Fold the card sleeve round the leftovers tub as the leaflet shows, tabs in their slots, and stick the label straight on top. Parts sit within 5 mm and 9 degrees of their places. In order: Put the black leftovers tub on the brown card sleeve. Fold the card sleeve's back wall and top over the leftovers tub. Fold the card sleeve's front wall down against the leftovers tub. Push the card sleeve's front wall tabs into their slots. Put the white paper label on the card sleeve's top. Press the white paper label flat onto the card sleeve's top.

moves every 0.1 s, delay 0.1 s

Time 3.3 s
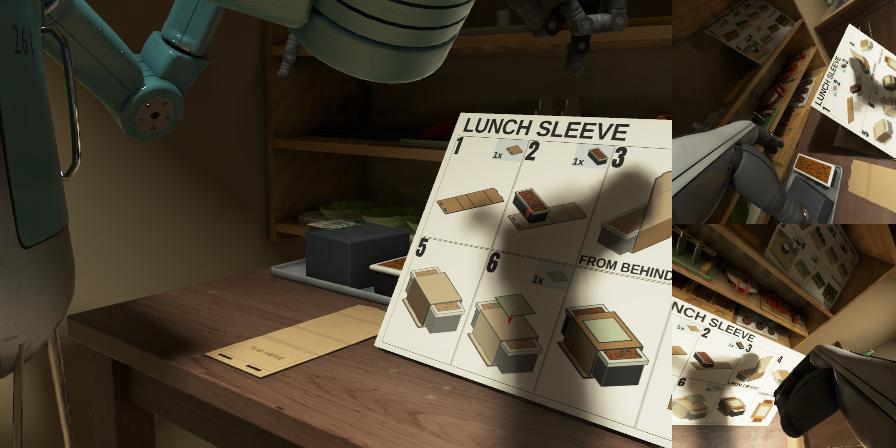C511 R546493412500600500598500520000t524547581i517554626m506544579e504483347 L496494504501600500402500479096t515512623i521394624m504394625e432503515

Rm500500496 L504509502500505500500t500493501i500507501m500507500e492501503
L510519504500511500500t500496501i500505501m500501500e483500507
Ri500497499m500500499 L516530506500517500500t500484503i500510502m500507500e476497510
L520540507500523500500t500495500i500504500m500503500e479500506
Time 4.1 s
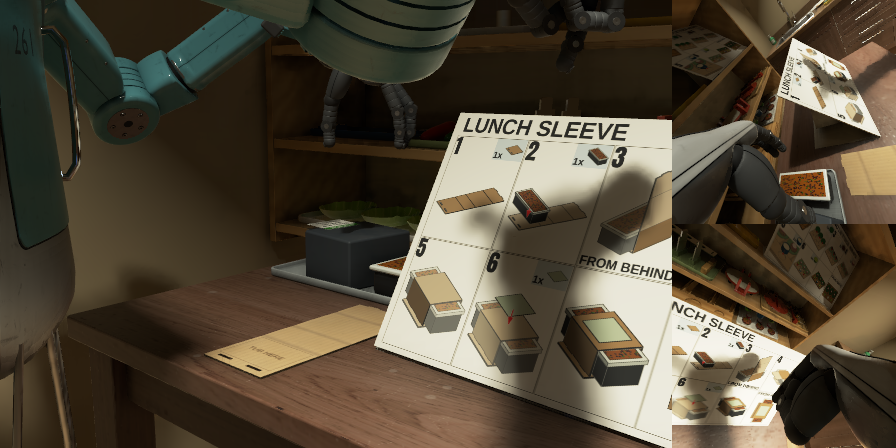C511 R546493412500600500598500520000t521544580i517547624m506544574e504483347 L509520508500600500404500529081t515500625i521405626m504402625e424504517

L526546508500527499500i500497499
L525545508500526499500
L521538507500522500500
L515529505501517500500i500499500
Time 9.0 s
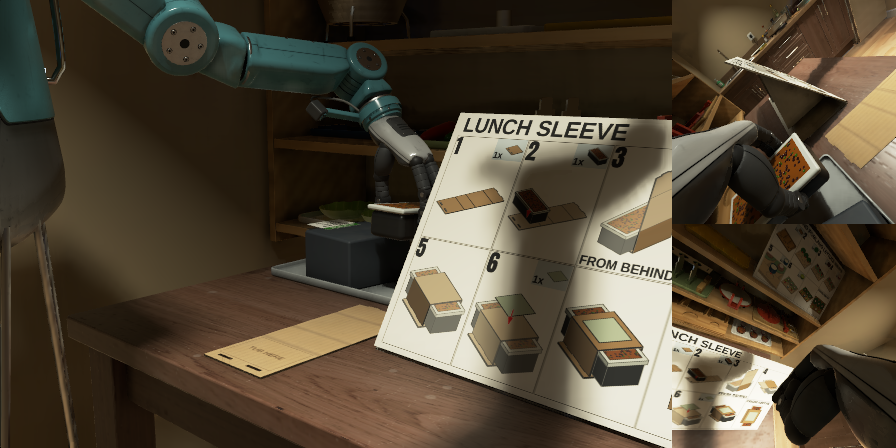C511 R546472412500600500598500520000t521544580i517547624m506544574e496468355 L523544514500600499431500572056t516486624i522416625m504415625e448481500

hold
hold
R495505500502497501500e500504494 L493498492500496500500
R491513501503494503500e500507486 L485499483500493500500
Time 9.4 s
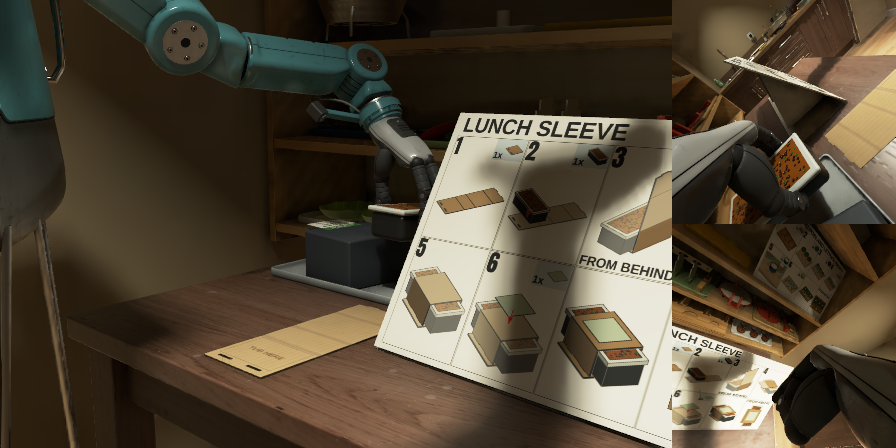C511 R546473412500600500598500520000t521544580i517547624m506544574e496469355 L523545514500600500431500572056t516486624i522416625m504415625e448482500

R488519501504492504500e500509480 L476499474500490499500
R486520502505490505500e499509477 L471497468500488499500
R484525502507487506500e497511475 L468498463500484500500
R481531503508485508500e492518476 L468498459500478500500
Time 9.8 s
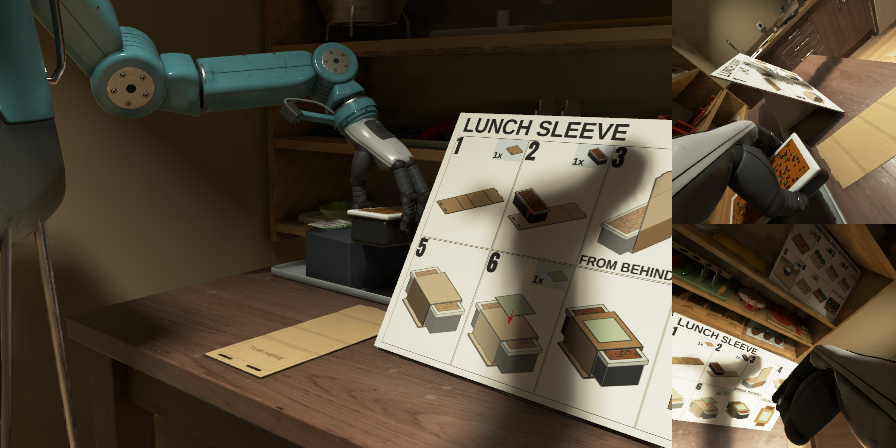C511 R541480413495600505595503531000t521544580i517547624m506544574e495472348 L513545504500600500421500561056t516486624i522416625m504415625e429496499

R478534503508484509500 L471500458500474499500
R477535504509483508500 L477502463500472499500e462524463
R478535505509483508500 L483503470499471499500
R478536505509483509500 L487503474499471500500
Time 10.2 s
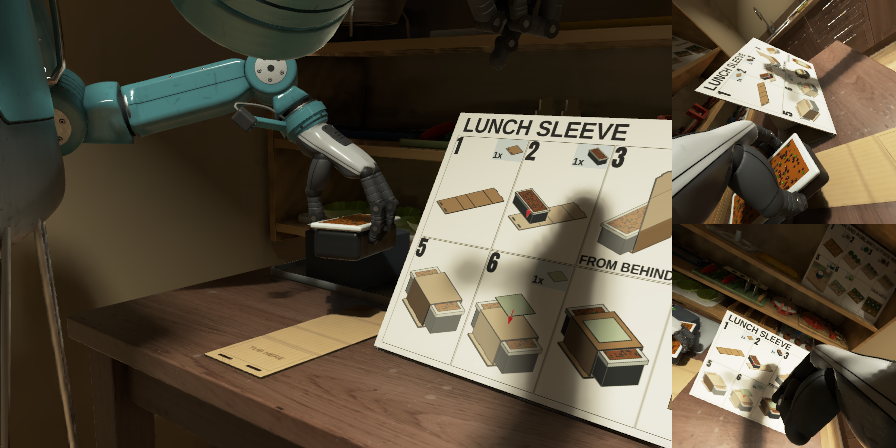C511 R532494415481597514584509554000t521544580i517547624m506544574e490481339 L500545487500600500404500529056t513486624i522416625m505414625e408508487

R478536505509483509500 L489503476500471500500e485511459
R479536504509483508500 L490504476501471500500e487506469
R479536504509483508500 L490505475501472500500e489503479
R478536505508483508500 L490505476500472500500e493502483
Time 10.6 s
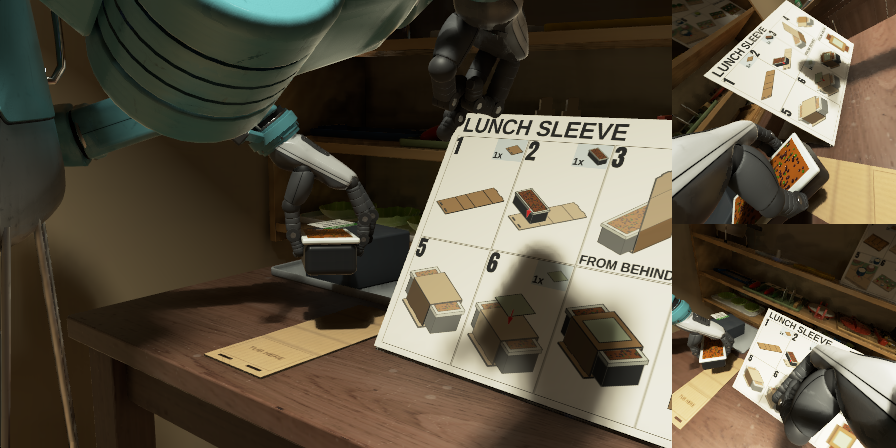C511 R522510417464591520566509575000t521544580i517547624m506544574e483490336 L494547476501600500401500485056t515486624i522416625m504415625e400513471

R478536505508484508500 L490505476500471500500e497502484
R478535505509484508500 L489506475501471500500e501502485
R480532505508485508500 L486510471501475500500e501501488
R483528505506486507500 L483515465500480500500e499500493
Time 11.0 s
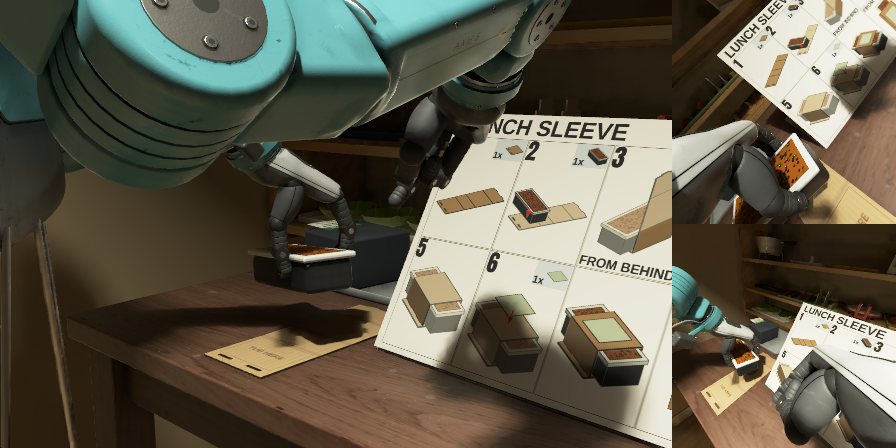C511 R511525420449583520544505590000t521544580i517547624m506544574e478495337 L489550465501600500417501445056t515486624i522416625m504415625e398514463

R486522504505489505500 L482517467500487500500e499500498
R490516503504492503500 L485516474e498500503
R494510501502496502500 L490511483e499500504
R498503501501498501500 L495504492e500500503
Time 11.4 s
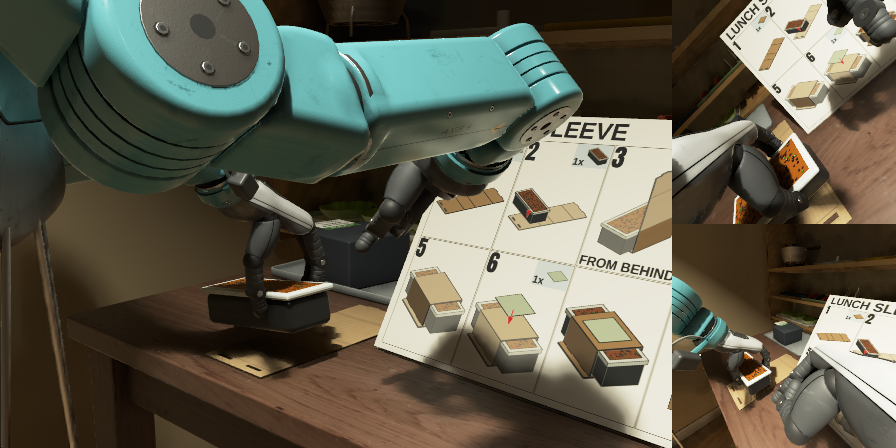C511 R505535421439577517528501596000t521544580i517547624m506544574e477496343 L482557451501600501429501429056t515486624i522416625m504415625e397514462

hold
R500500500
hold
L502503499502500503500
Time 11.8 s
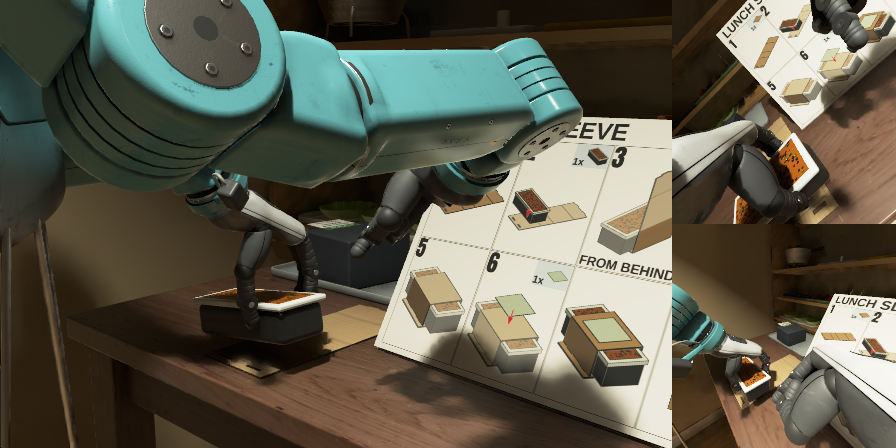C511 R504536422438576517526500597000t521544580i517547624m506544574e477496344 L481558449501600500429501429056t515486624i522416625m504415625e397514463

L505509497505499506500e520501500
L507512497507499507500e525500501
L506511499506500506500e519500497
L503509498503500504500e510500495
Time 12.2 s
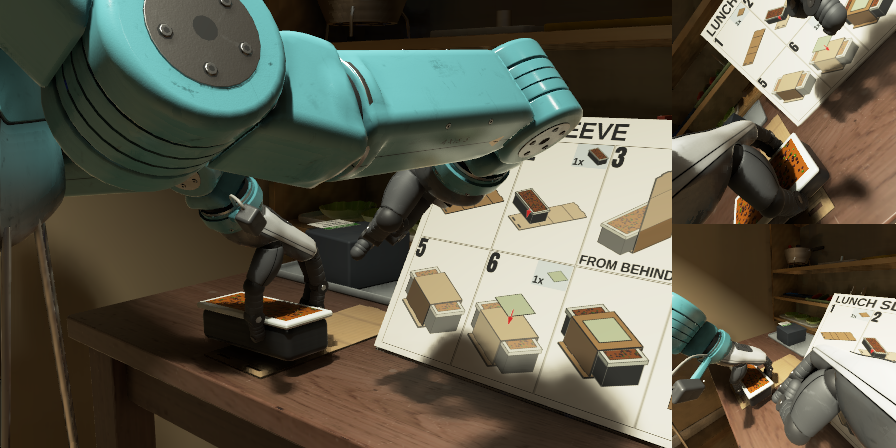C511 R504536422438577517526500596000t521544580i517547624m506544574e477496343 L483562449493599508430501429056t516486624i522416625m504415625e403514463

L501508499e504500497
L501505500e501500499
L500502500
hold
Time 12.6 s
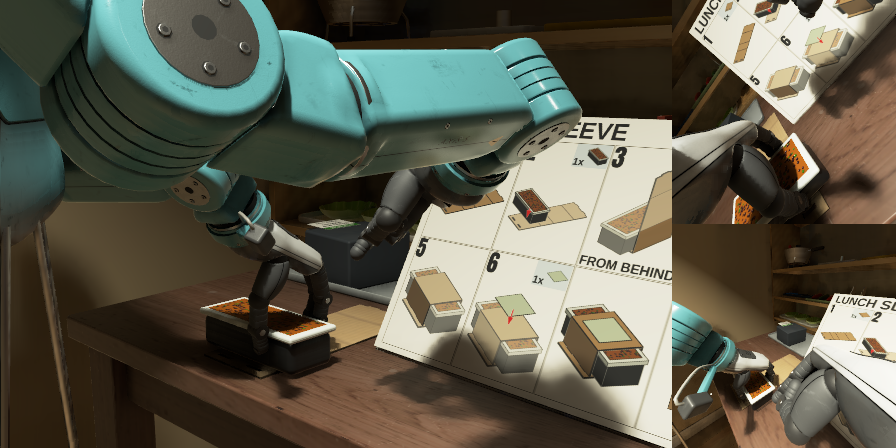C511 R504536422438577517526500596000t521544580i517547624m506544574e477496344 L483565448491599509430501429056t515487624i522416625m504415625e406514461

hold
Lt502480497i499513499m500508499
Lt500501500i500501500m500501500
Li500499500m500499500
Lt500501500i500498500m500498500
L500501500t500501500i500498500m500498500
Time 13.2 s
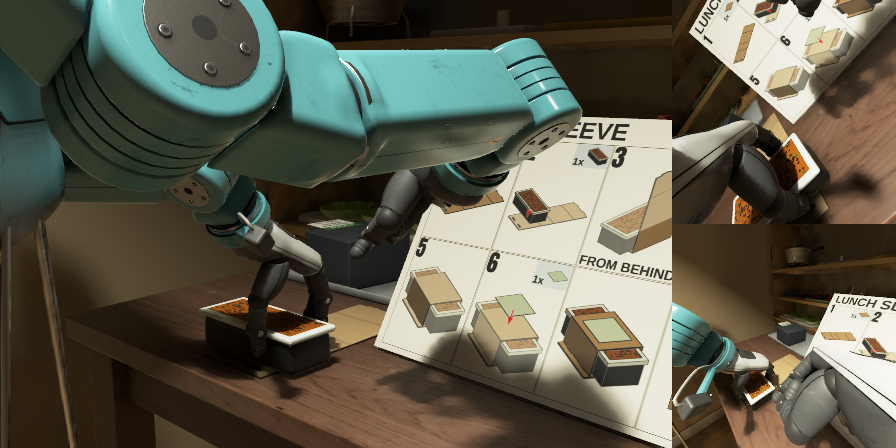C511 R504536422438577517526500596000t521544580i517547624m506544574e477496344 L483565448491599509430501429060t516489624i521415625m504414625e406514461

L500501500t500502500i500498500m500497500
Lt500510500i500492500m500492500
Lt500514500i500488500m500487500
Lt500515500i500486500m500486500
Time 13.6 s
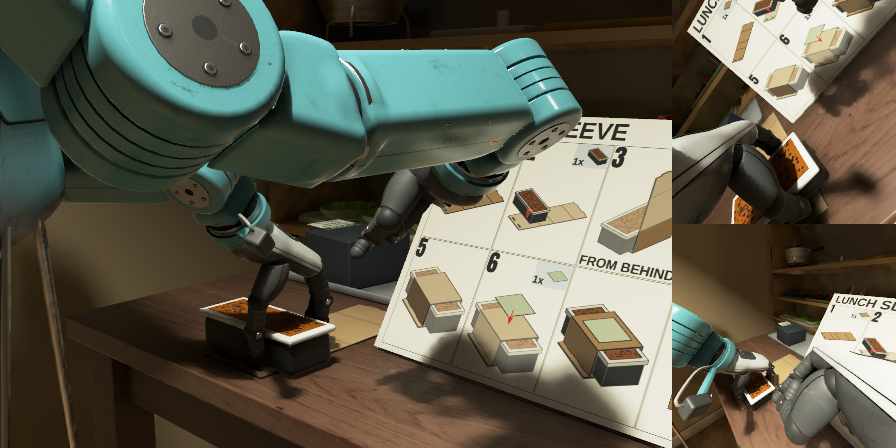C511 R504536422438577517526500596000t521544580i517547624m506544574e477496344 L483566448491599509430500429071t516495625i522409625m504408626e406514461

Li500493501m500492500
Lt500504500i500499500m500498500
Lm500502500
hold
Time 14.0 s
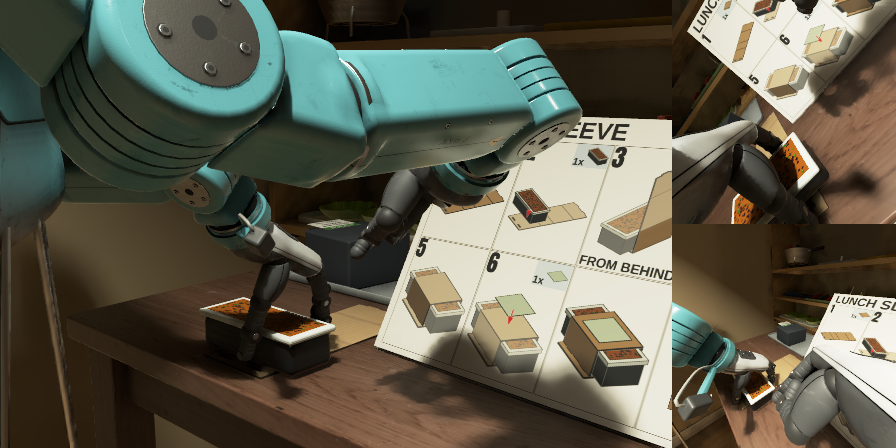C511 R504536422438577517526500596000t521544580i517547624m506544574e477496344 L483566448491599509430500429093t515507625i522400626m504398626e406514461

hold
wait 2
L500496500
L500489500
L499482500500500499500
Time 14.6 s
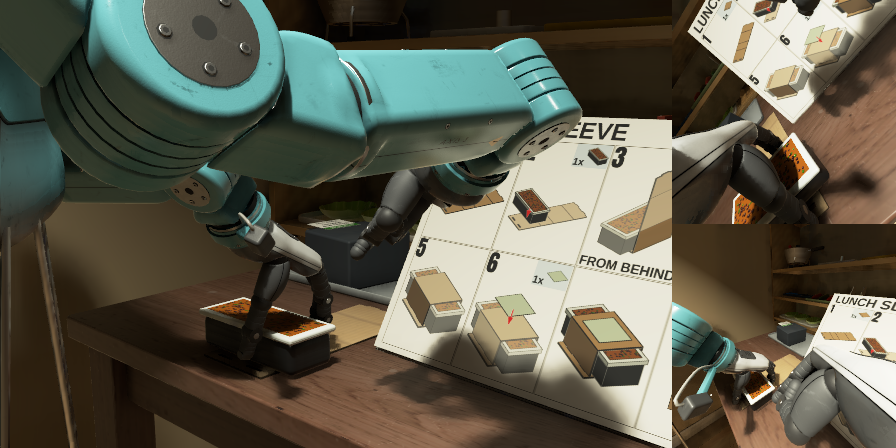C511 R504536422438577517526500596000t521544580i517547624m506544574e477496344 L483565448491599509430500429092t515507625i522400625m504400626e406514461

L499475501498500497500
L498472502496500496500
L498473503496500496500
L498481502497501497500e496499508
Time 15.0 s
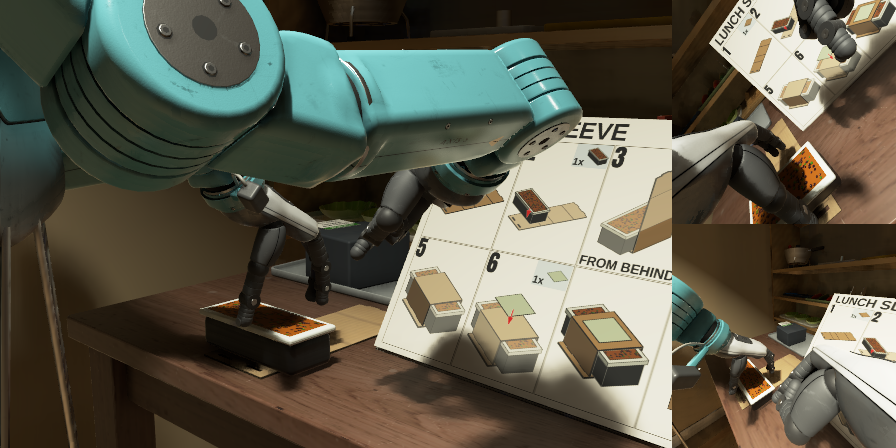C511 R504536422438576517526500596000t521544580i517547624m506544574e477496344 L483555449495600506430501429092t515507625i522400625m504400626e404514462

L499491501
hold
hold
hold
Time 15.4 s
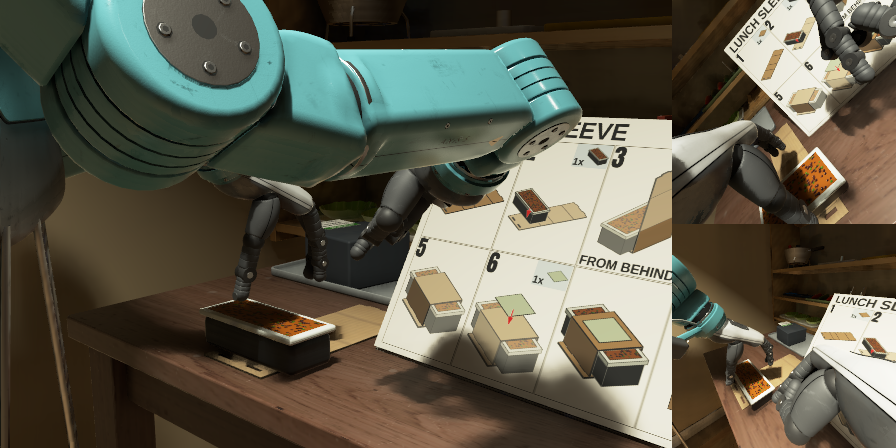C511 R504536422438576517526500596000t521544580i517547624m506544574e477496344 L482550449497600503429500429092t515507625i522400625m504400626e403514465

Li499499500m500501500
Lt500501500i498498500m500517497
Lt500503499i496496499m501542483
Lt500505499i495496499m502552461
Li496496499m502538455
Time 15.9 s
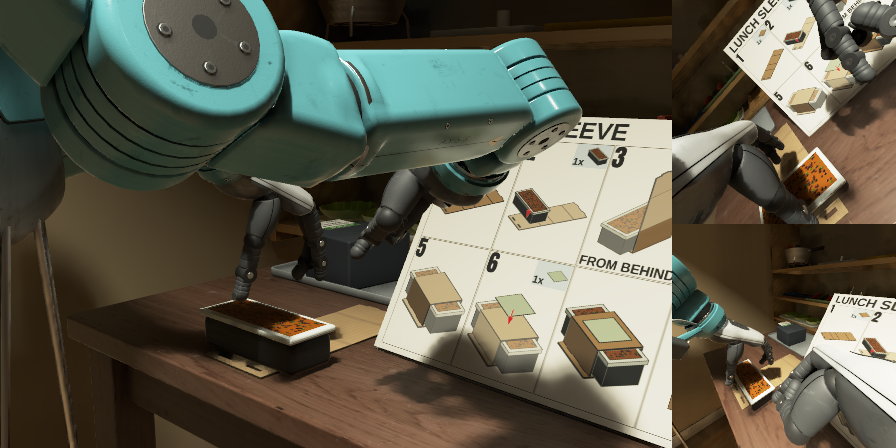C511 R504536422438577517526500596000t521544580i517547624m506544574e477496344 L482550449497600503429500429080t515508624i519397625m505429617e403514464

Lt500503499m502517465
hold
hold
hold
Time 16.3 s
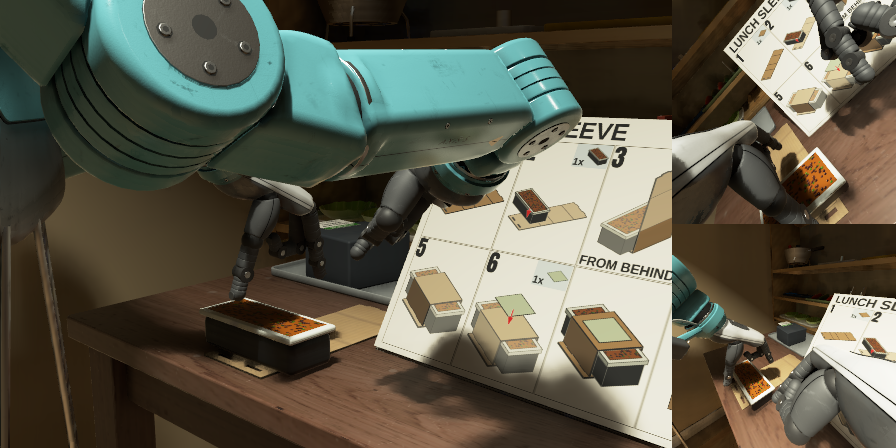C511 R504536422438577517526500596000t521544580i517547624m506544574e477496344 L482550449497600503429501429071t515512623i516395624m507457575e403514464

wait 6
R497503505 L507501511499500500500t500491501i500504501
R493507511 L515502523498500501500t500485501i500510501e511498517
R489510517i500501500 L521503533496500502500t500485499i500513501e517496524
R486512521 L526502541496500502500t499488494e518495524
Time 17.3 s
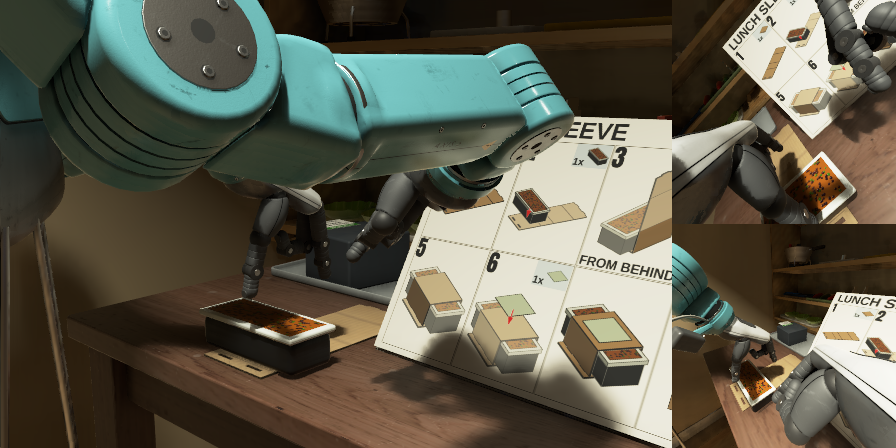C511 R503538424438577517526500596000t521544580i517547624m506544574e476497345 L485550454497600502429499429061t516504624i516401626m507457575e405513468

R484515523i500500501 L528502544496500501500t500488487i500509491e519494523
R482516525i500499500 L529503544496500501500t500489484i499511485
R481518525 L529506545496500502500t501490488i500511483
R482520523i500501500e493501516 L528512543496500502500t501495493i501508489
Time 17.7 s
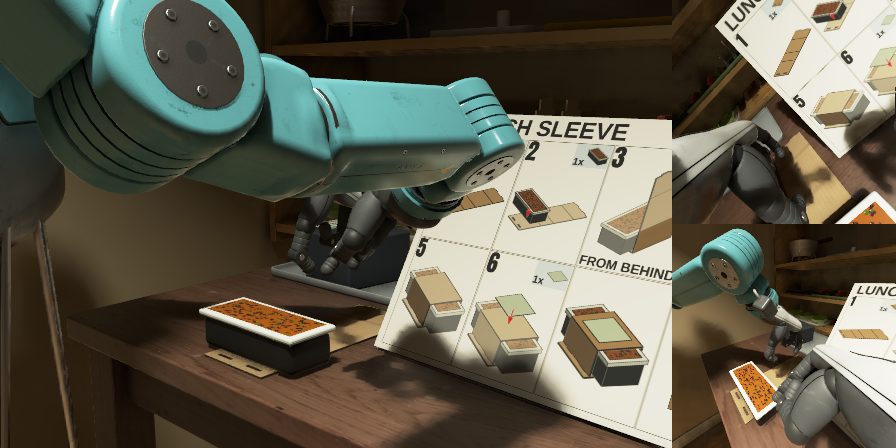C511 R496544434438576517526500597000t521544580i517548624m506544574e473498352 L497552472494600496429493430036t516487613i516417619m507457575e414511477

R485521518i500502501e497498512 L524525533i501503495
R488520513i500502501e499497510 L519535524499500500500t500497499i500499501
R490517509e500497507 L513534514t500499500i500501500
R493514506e501498505 L507527508
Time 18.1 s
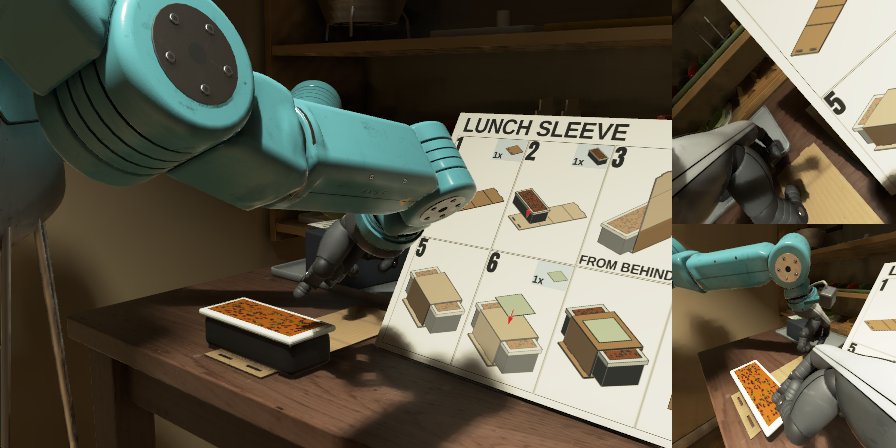C511 R489553442438576517526500597000t521544580i518547624m506544574e471498358 L508562487491599491430488430027t517482606i516423608m507457575e423507482

R497508503e501498503 L503516503
R499502501 L501506500
hold
hold
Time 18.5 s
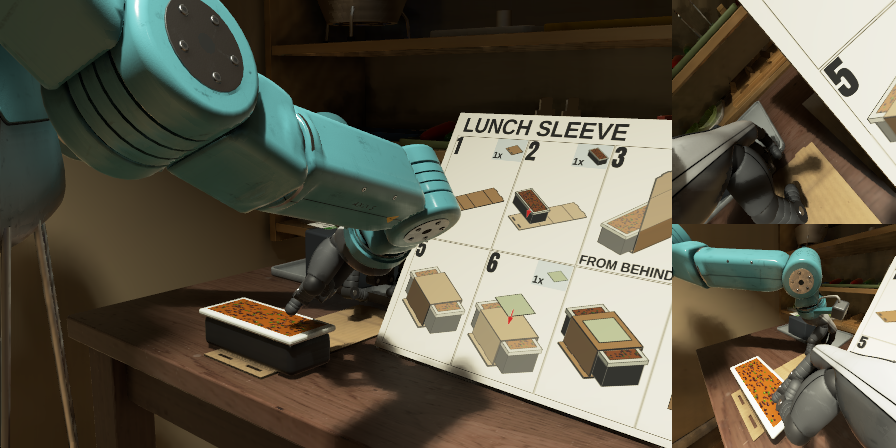C511 R487556444438576517526500596000t521544580i518547624m506544574e472497360 L510569489492599491430488430026t517481607i516424608m507457575e425507481

R500504500 L500504499
R500508500 L501508499
R500509500e502496505 L501509499
R501509500e503495505 L501509499
